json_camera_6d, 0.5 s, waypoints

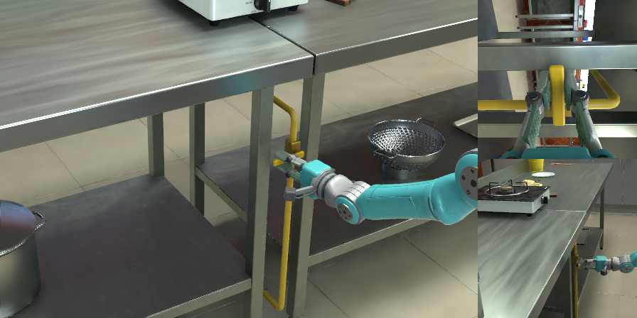R 101 3 1858, -66 -39 65, 1 -86 -51, 15. Camera 1546, 3 -86 -51
{"arm": {"position": [0.101, 0.003, 1.858], "rotation": [-0.753, 0.331, -0.568, 0.006, -0.860, -0.510], "gripper": 0.015}}

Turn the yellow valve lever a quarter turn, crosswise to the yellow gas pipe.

{"arm": {"position": [0.100, 0.001, 1.857], "rotation": [-0.751, 0.293, -0.592, 0.050, -0.868, -0.494], "gripper": 0.036}}
